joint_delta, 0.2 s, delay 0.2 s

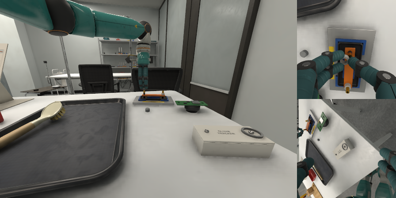R joints 155 116 -119 124 -53 59 -40, 437 -257 960, 23 60 -77, -27 -72 -64, 109, tips 0 -64 145, 12 63 146, -12 62 147. L joints 106 55 -64 61 -92 95 49, 647 251 831, -4 -2 -100, 94 33 -5, 6, tips 0 11 146, 12 -12 147, -12 -12 147. Torso joints 357. Base. Head 22 17. Camera 178 35 923, 88 36 -29, 38 -92 0

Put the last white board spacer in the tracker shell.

R500500500500500500500501t500500500i500500500m500499500 L502489496471492492482494t500497499i500502500m500502500 B500500500 E501500
